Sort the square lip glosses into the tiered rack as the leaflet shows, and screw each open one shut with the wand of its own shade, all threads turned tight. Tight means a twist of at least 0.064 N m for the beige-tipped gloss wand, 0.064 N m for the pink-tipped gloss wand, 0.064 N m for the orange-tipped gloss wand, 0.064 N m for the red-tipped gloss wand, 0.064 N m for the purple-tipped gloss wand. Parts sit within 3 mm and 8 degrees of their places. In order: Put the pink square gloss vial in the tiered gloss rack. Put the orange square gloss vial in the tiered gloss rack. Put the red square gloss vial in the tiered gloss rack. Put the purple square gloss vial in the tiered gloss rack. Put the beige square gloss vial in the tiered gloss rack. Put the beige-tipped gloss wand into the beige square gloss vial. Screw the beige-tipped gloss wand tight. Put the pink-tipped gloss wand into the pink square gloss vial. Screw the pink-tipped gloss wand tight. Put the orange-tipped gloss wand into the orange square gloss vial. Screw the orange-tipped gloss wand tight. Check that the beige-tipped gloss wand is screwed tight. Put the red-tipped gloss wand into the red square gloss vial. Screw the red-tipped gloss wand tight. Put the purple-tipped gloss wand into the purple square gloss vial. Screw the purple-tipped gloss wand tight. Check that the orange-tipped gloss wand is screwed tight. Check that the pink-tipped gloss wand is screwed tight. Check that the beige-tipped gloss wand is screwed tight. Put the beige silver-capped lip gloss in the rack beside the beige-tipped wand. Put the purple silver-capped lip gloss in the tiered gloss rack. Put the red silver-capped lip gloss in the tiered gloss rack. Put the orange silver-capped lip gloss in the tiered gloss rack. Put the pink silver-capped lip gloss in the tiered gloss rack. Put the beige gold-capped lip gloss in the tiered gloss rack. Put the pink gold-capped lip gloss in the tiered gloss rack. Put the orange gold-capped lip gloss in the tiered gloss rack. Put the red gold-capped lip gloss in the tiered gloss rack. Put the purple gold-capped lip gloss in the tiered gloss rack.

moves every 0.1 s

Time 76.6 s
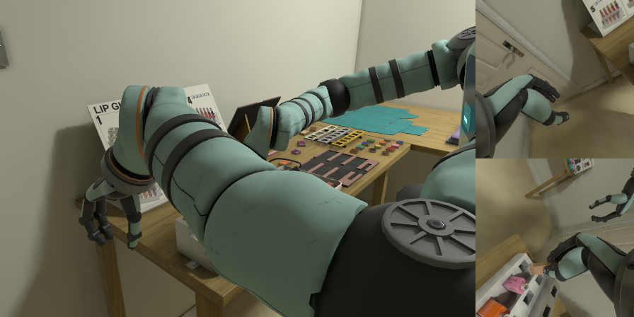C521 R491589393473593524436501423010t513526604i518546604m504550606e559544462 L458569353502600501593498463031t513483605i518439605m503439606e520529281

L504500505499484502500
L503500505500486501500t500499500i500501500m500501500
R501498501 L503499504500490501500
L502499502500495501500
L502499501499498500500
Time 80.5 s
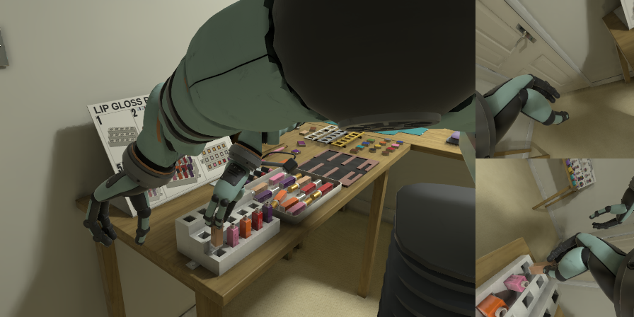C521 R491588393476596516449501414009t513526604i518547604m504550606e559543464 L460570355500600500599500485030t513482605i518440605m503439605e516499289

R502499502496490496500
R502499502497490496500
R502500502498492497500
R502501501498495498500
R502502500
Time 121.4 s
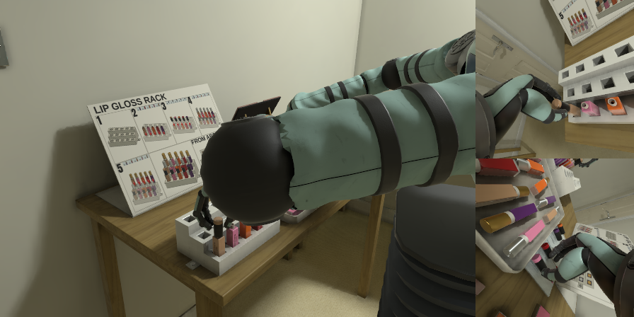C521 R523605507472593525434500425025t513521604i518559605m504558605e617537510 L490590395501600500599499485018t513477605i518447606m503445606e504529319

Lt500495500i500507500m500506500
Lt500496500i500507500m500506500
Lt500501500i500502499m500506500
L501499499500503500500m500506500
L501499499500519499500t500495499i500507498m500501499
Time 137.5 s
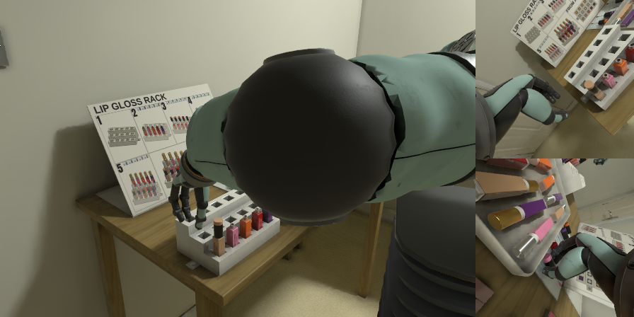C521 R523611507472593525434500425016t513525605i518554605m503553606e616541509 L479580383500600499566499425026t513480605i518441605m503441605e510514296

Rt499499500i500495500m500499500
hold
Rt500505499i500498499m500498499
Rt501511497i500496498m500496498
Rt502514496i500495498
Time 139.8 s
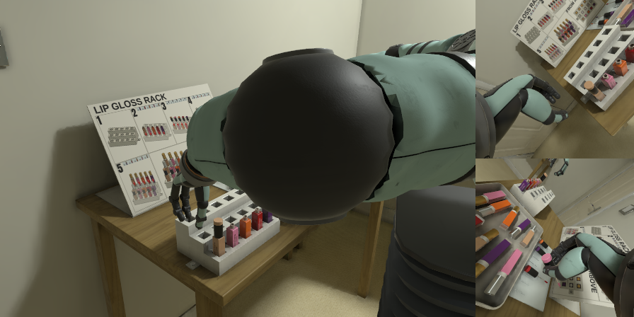C521 R524587498485599501423489437013t513526604i517552605m504551605e617528512 L480580383500600499566499425026t513480605i518441605m503441605e510514296

R494483470485507494500
R491488462485507493500
R490492459486507493500
R489492457486507494500
R488492457485507495500
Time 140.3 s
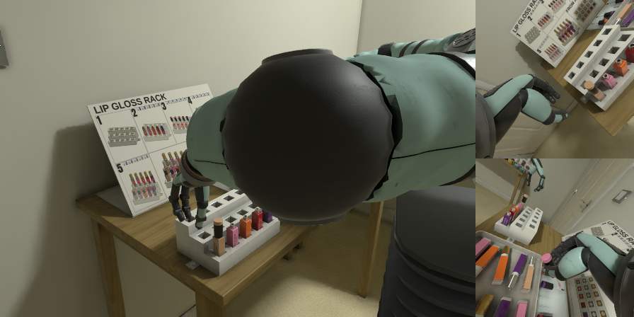C521 R518581476496597474414484452013t513526604i517552605m504551605e611527511 L480580383500600499566499425026t513480605i518441605m503441605e510514296

R489492457485507495500e481502495
R489491457485507494500
R488491457486508494500
R489492456486508494500
R490492456485507494500
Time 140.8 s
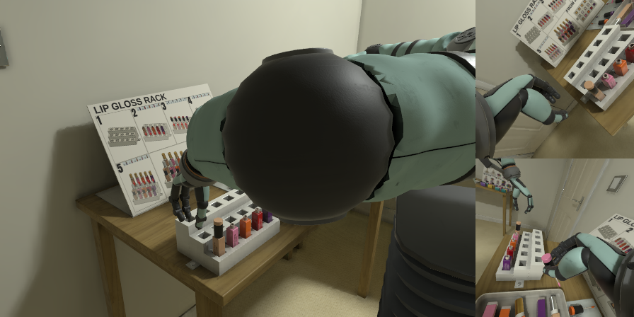C521 R511577451502586448406484470013t513526604i517552605m504551605e600527508 L480580383500600499566499425026t513480605i518441605m503441605e510514296

R490492457485507494500
R490493457486507495500e477500490
R490493457486507495500
R490493457485508494500
R490493458485508494500
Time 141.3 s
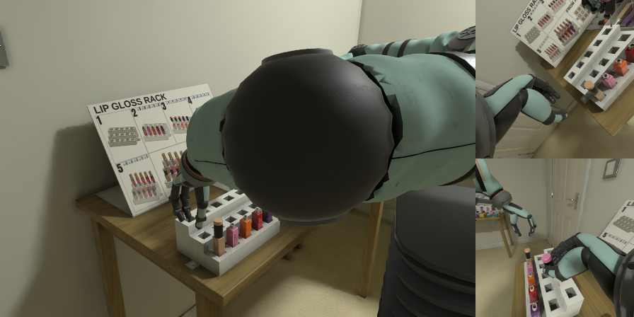C521 R505573426502567426401490488013t513527604i517552605m504551605e587527502 L480580383500600499566499425026t513480605i518441605m503441605e510514296

R490494459486507495500
R490497462487507495500
R491501469490506496500
R492505476493504497500
R492508480494503498500
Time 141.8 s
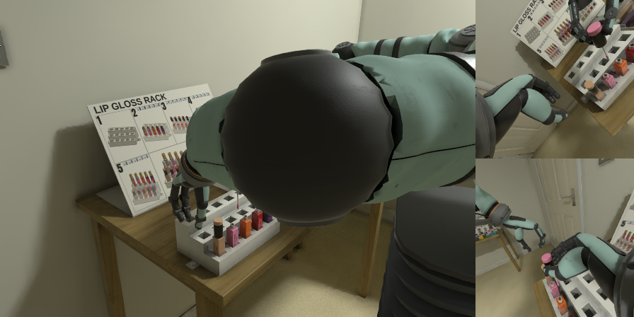C521 R499574408499551414400497499012t513527604i517552605m504551605e574525493 L479580383500600499566499425026t513480605i518441605m503441605e510514296

R493508483495503498500t501509497i500494498m500497499
R495505488497502499500t501510497i500493498
R498502493498502499500t501509498i500494498
R500500497t501507498i500495498m500498499
R501499499
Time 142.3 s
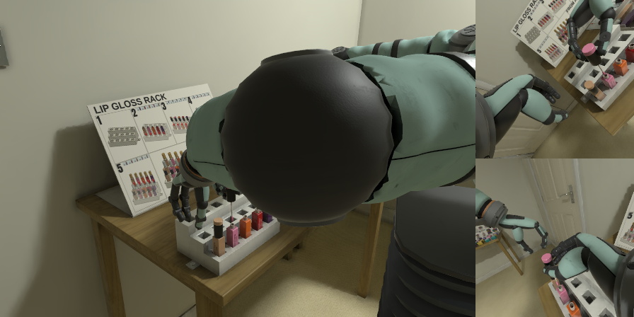C521 R496577403497547412400499503013t513526604i518552605m503551605e570528488 L479580383500600499566499425026t513480605i518441605m503441605e510514296

hold
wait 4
R503498500
hold
hold
hold
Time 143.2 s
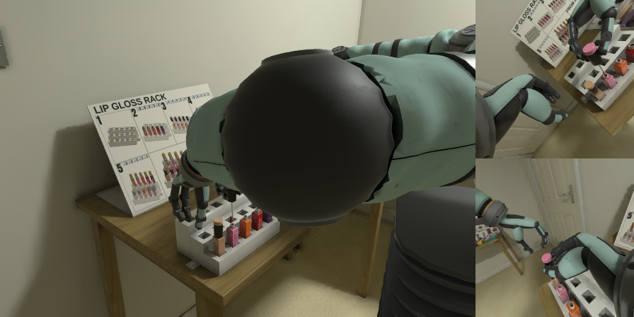C521 R496577403497547412400499503013t513526604i518552605m503551605e570527488 L480580383500600499566499425026t513480605i518441605m503441605e510514296

R503499501500500502500
R504499502501500503500
R503499501
R502500499500500501500
R502501499
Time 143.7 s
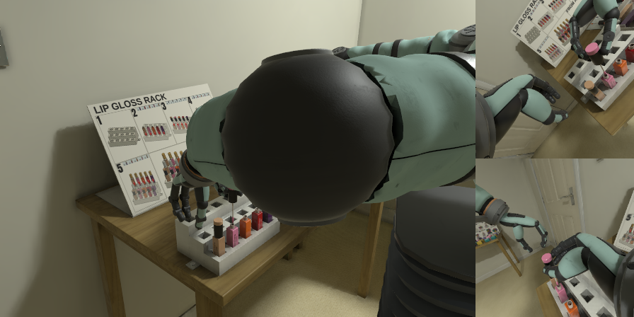C521 R497578404496547412400496503013t513526604i518552605m503551605e570528488 L480580383500600499566499425026t513480605i518441605m503441605e510514296

R501501500
R501501500
R502502500
R502502500
R502501499
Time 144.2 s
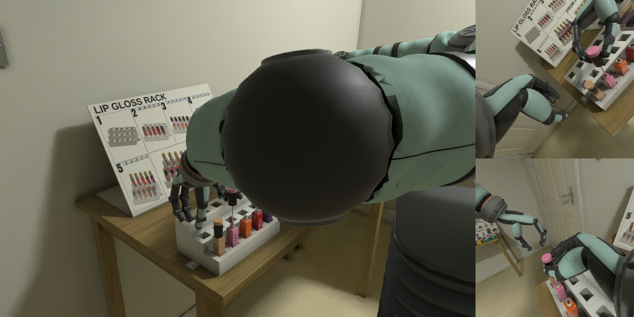C521 R497579404496547412400496503013t513526604i518552605m503551605e571531488 L480580383500600499566499425026t513480605i518441605m503441605e510514296

hold
hold
hold
R501501499
R500503499501500500500
R501505499
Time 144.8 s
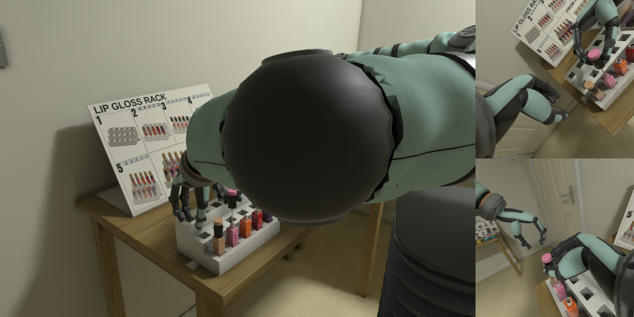C521 R497581404496548412400496502013t513526604i518552605m503551605e570532488 L480580383500600499566499425026t513480605i518441605m503441605e510514296

R502506500
R502508500
R501509500500500500500
R501509500
R502509500
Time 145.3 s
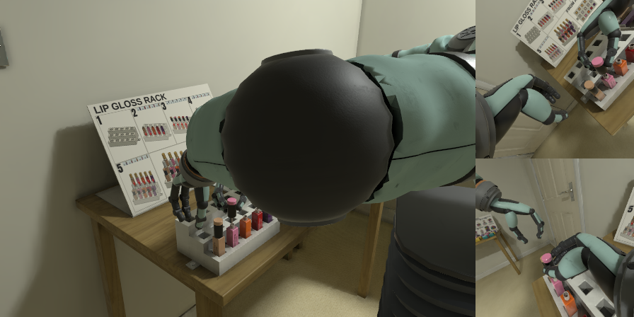C521 R496586404496548412400496502013t513526604i518552605m503551605e573539487 L480580383500600499566499425026t513480605i518441605m503441605e510514296

R502509499
R502508499
R502505500
R502503499
R502502499
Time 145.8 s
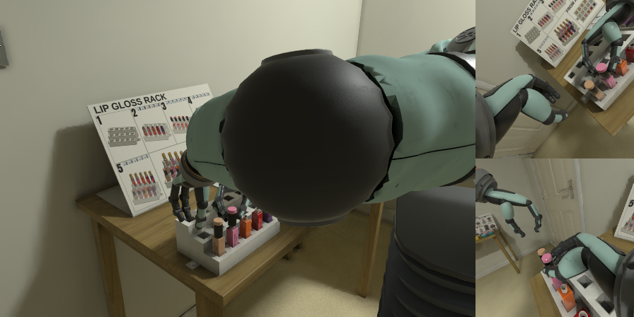C521 R497591403496548412400497502013t513526604i518552605m503551605e575547486 L480580383500600499566499425026t513480605i518441605m503441605e510514296

R502501500
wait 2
Rt500506499i499496499m500499500
Rt500502500i500499500
Rt500499500i500501500m500501500
Rt500499500i500501500m500501500
Rt500498500i500502500m500502500
Rt500498500i500502500m500503500
